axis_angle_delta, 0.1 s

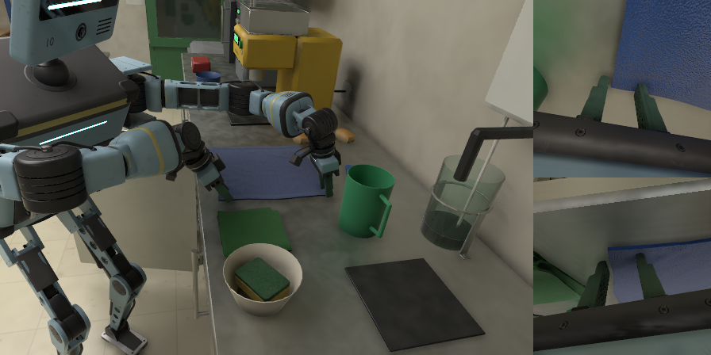R 456 215 18, 33 43 -84, -80 60 0, 35. L 668 415 17, 19 17 -97, -69 72 -1, 34. Camera 944 -434 568, -42 74 -52, 85 53 8

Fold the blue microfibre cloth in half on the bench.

right position: 0.0 0.0 -0.3; gripper: 2.2
left position: 0.1 0.0 -0.4; rotation: -1.00 -0.04 -0.03 0.2; gripper: 2.8
